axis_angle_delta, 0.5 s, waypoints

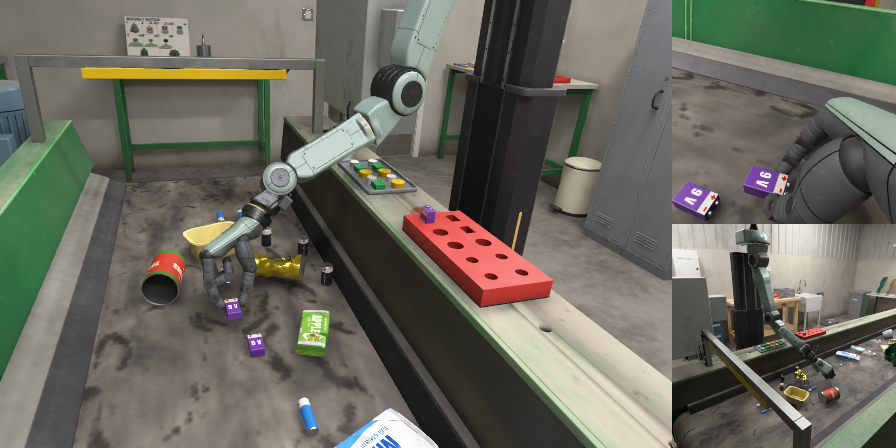R 609 228 53, 0 48 -88, 100 3 1, 12, tips 20 34 148, 21 74 150, 9 54 76, -14 52 67. Base. Camera 681 1051 590, -30 -86 -41, -95 30 5

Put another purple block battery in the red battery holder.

position: -4.5 2.5 4.0; rotation: -0.55 -0.37 0.75 14.5; gripper: 0.0; thumb: 0.2 1.2 -0.3; index: 0.1 -1.2 -0.4; middle: 0.0 -0.1 0.1; ring: 0.0 0.0 0.1
base: 0.1 0.0 0.0
